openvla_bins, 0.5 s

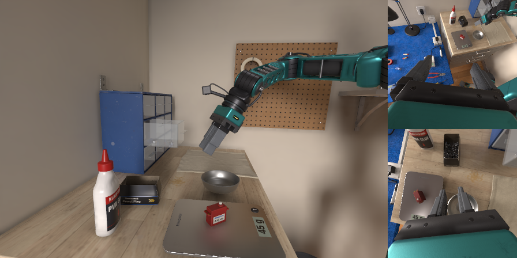R 37 51 505, -54 84 7, -23 -22 95, 28. L 388 -141 35, -67 58 46, 51 -9 85, 94. Camera 282, 3 -99 -17

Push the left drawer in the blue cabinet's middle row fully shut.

122 95 217 117 166 185 55 128 128 128 128 128 128 255
